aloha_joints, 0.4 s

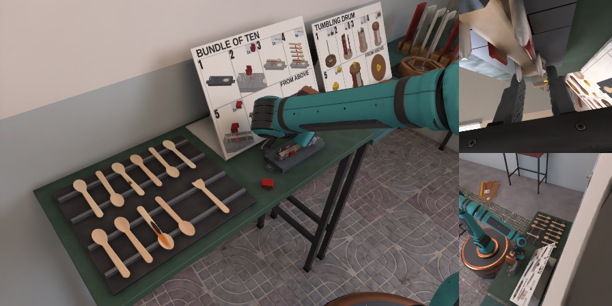R joints -14 -3 125 -55 72 118, 584 -47 29, 15 -76 -63, 98 19 0, 26. Camera 42 538 618, 64 -39 -65, -49 -87 4
[-0.247, -0.050, 2.189, -0.956, 1.261, 2.060, 0.24]

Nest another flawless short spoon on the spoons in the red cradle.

[-0.247, -0.052, 2.183, -0.953, 1.267, 2.053, 0.38]
